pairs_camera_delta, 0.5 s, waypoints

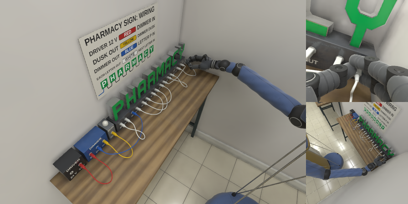R 271 -306 1294, -78 -24 58, 51 -78 37, 0, tips 0 -12 175, 15 -3 174, -15 12 178. Base. Camera 1608, 1 -69 -72

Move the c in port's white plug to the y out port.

position x=+0 y=+5 z=+14 rotation rx=-1.1 ry=-0.3 rz=+0.8 thumb thumb_x=+0 thumb_y=+23 thumb_z=-13 index index_x=+0 index_y=-12 index_z=-7 middle middle_x=+0 middle_y=-23 middle_z=-11 | base forward=+0 left=+0 turn_left=+0.0
